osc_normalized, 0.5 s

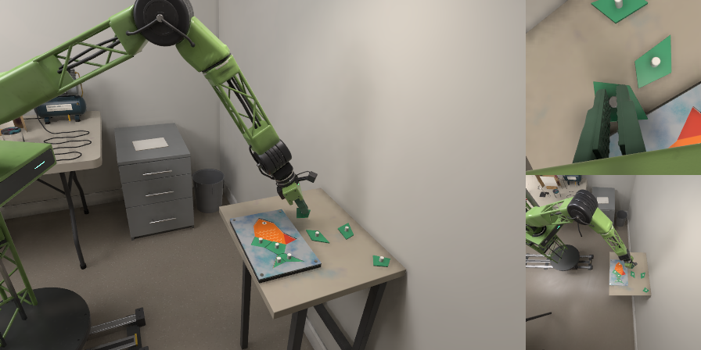R 1070 118 54, 53 6 -85, 8 -100 -2, 10. Base. Camera 932 -793 695, -1 87 -49, 100 5 6

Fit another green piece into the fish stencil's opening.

[-0.206, -0.342, -0.007, -0.023, -0.077, -0.510, 1.00, 0.000, 0.000, 0.000]
